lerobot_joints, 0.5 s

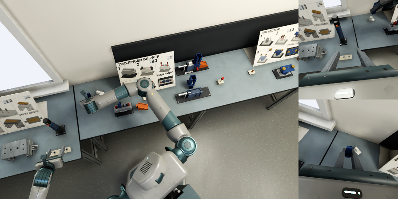R joints 92 10 -88 90 -129 94 90, 756 8 161, 64 -14 -76, -21 -98 0, 24. L joints 87 82 -68 132 -97 66 28, 547 355 224, 61 -28 -74, -42 -91 0, 71. Torso joints 627. Base. Camera 39 57 1486, 30 -25 -92, -63 -78 0
{"right_j1.pos": 92.4, "right_j2.pos": 10.3, "right_j3.pos": -87.6, "right_j4.pos": 90.3, "right_j5.pos": -128.7, "right_j6.pos": 93.5, "right_j7.pos": 90.0, "right_grip.pos": 18, "left_j1.pos": 87.1, "left_j2.pos": 82.3, "left_j3.pos": -68.5, "left_j4.pos": 132.2, "left_j5.pos": -96.7, "left_j6.pos": 66.2, "left_j7.pos": 28.1, "left_grip.pos": 55, "t1.pos": 627.4, "forward.pos": 0.0, "left.pos": 0.0, "turn_left.pos": 0.0}

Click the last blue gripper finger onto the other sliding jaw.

{"right_j1.pos": 95.8, "right_j2.pos": 26.5, "right_j3.pos": -81.7, "right_j4.pos": 108.9, "right_j5.pos": -119.9, "right_j6.pos": 85.1, "right_j7.pos": 70.5, "right_grip.pos": 0, "left_j1.pos": 87.1, "left_j2.pos": 82.2, "left_j3.pos": -68.5, "left_j4.pos": 132.1, "left_j5.pos": -96.7, "left_j6.pos": 66.2, "left_j7.pos": 28.1, "left_grip.pos": 55, "t1.pos": 627.4, "forward.pos": -0.1, "left.pos": 0.1, "turn_left.pos": 0.0}
